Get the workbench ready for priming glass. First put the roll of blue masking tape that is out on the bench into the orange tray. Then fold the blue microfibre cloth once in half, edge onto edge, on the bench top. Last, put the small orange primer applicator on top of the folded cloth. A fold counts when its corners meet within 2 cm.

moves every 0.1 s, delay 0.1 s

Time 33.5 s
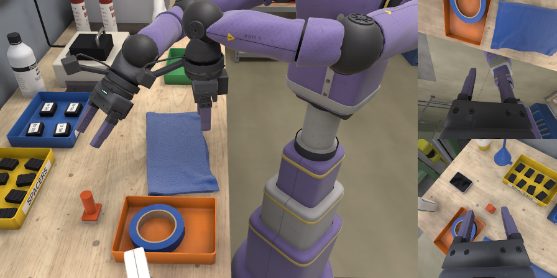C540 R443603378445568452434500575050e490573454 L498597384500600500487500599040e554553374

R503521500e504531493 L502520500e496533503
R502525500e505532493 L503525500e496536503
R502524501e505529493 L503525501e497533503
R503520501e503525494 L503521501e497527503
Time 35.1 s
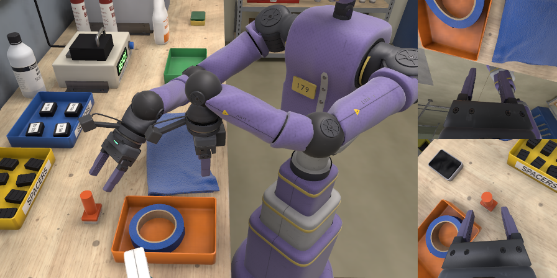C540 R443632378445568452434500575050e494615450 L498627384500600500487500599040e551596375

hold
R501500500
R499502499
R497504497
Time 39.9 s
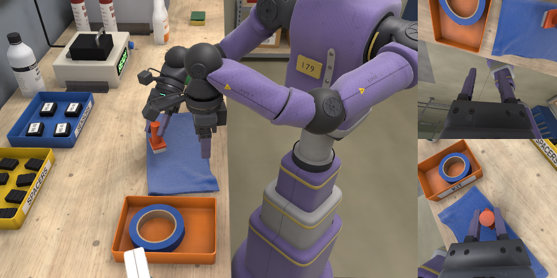C540 R469629415470568433408500540023e511617491 L498614384500600499487501599040e550587379

R518510521500495500500
R510510512
R505506505
hold
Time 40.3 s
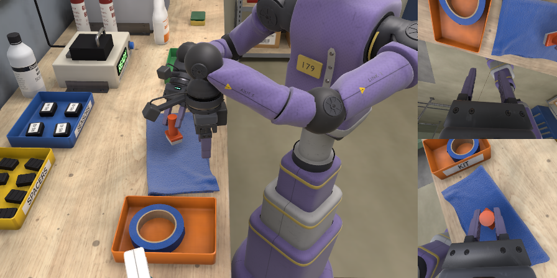C540 R477633425476568431405500533023e520616502 L498614384500600499487501599040e550587379

hold
hold
R502502500e500503496
R501506500e501504495
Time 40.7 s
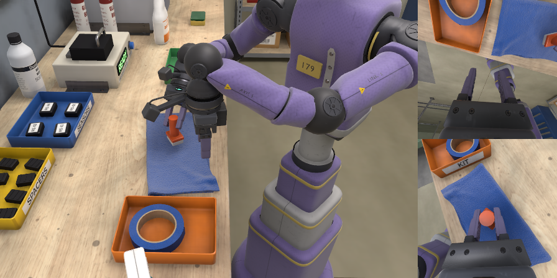C540 R477633425476568431405500533023e520616502 L498614384500600499487501599040e550587379

R500508500
R500509500501499500500
R501508500
R502505500
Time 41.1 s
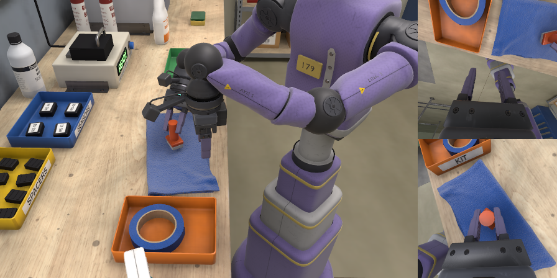C540 R477637425477569431405500532023e521617501 L498614384500600499487501599040e550587379

R502502500
hold
hold
R502499500500500500527
hold
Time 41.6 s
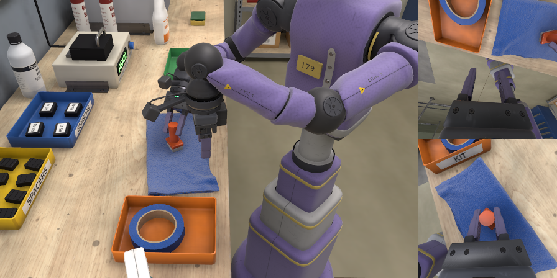C540 R477639425477569431405500532023e522618501 L498614384500600499487501599040e550587379

hold
hold
hold
hold
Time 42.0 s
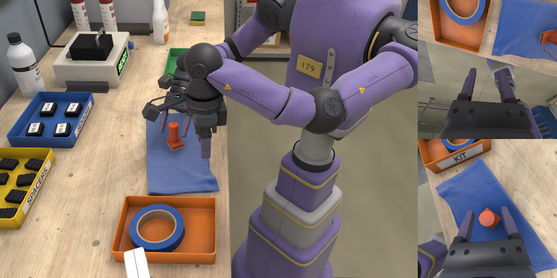C540 R477639425477569431405500532050e522618501 L498614384500600499487501599040e550587379

R501498500
R501494500
R502487500
R502476500
R501466500
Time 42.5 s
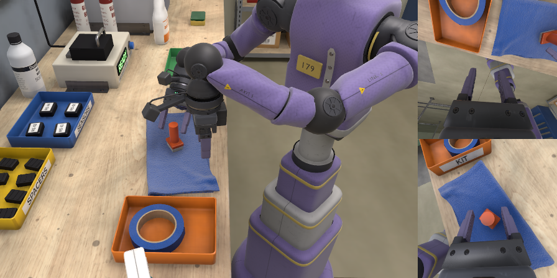C540 R477635425477569431405500532050e521617501 L498614384500600499487501599040e550587379

R501462500
R502463500
R502472500
R502483500
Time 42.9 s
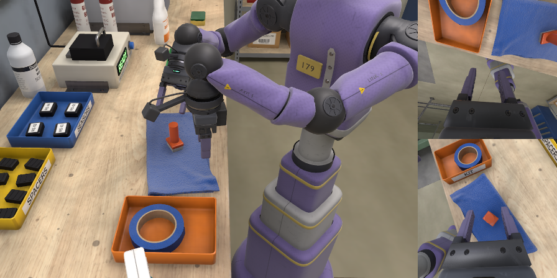C540 R477619425477569431405500532050e513612501 L498614384500600499487501599040e550587379

R501492500
R502497500
R502499500
hold
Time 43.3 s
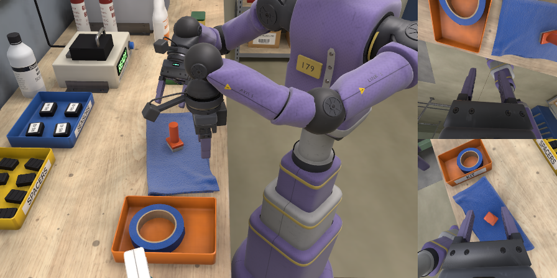C540 R477616425477569431405500532050e511610501 L498614384500600499487501599040e550587379

hold
hold
hold
hold
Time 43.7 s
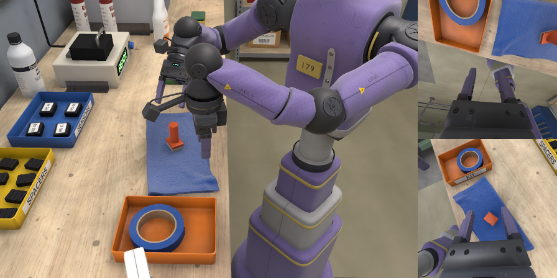C540 R477616425477569431405500532050e511610501 L498614384500600499487501599040e550587379

hold
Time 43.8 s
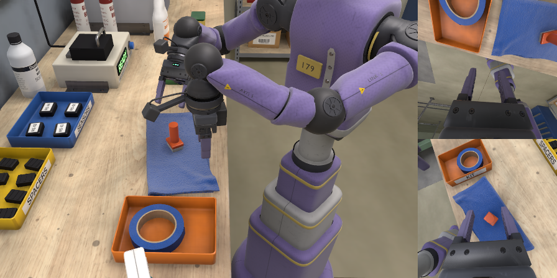C540 R477616425477569431405500532050e511610501 L498614384500600499487501599040e550587379

hold
hold
hold
hold
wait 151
done
